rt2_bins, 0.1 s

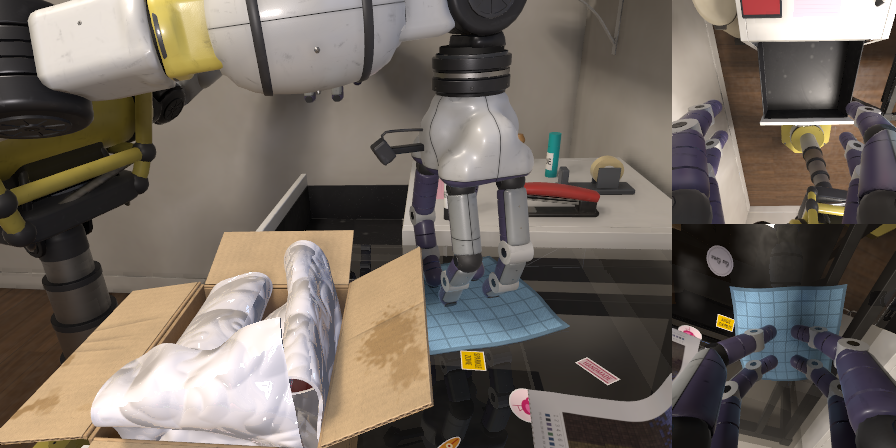R 935 -79 801, 0 -1 -100, -58 81 -1, 22, tips 29 -24 235, 29 23 235, -29 23 235, -29 -24 235. L 553 387 983, 0 0 -100, 21 -98 0, 202, tips 29 117 235, 29 -117 235, -29 -117 235, -29 117 234. Camera 1032 -636 1125, -41 82 -40, 91 41 -7

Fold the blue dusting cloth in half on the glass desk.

0 128 128 125 128 128 128 226 128 128 128 128 128 128 128 128 128 128 128 128 128 128 128 128 128 128 0 128 128 128 128 128 128 128 128 128 128 128 128
